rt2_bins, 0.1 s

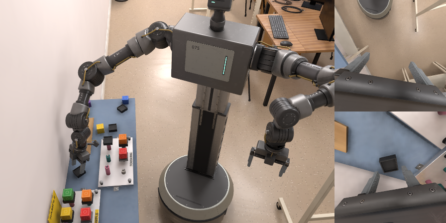R 570 -503 50, 27 -11 -96, 38 92 0, 62. L 465 351 371, 0 0 -100, 0 100 0, 110. Base. Camera 1271 253 1359, -67 -26 -70, -38 93 2

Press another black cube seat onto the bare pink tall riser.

0 127 128 126 128 128 128 111 128 128 128 128 128 128 0 128 128 128
